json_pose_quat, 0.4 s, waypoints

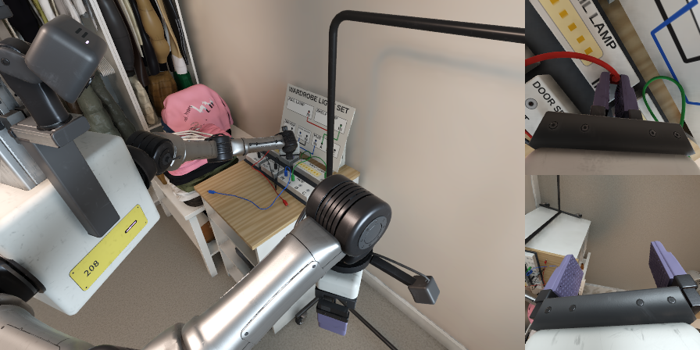R 603 12 496, 0 0 -100, 0 -100 0, 94. L 184 892 67, -18 54 -82, 95 32 0, 12. Base. Camera 639 -239 937, -38 68 -63, 91 40 -12
{"right": {"position": [0.603, 0.012, 0.496], "rotation": [0.000, 1.000, 0.000, 0.000], "gripper": 0.094}, "left": {"position": [0.184, 0.892, 0.067], "rotation": [0.242, -0.556, -0.776, -0.175], "gripper": 0.012}, "base": [0.000, 0.000, 0.000]}

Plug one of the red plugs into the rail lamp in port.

{"right": {"position": [0.603, 0.012, 0.497]}, "left": {"position": [0.185, 0.892, 0.069], "rotation": [0.239, -0.551, -0.780, -0.174], "gripper": 0.027}}
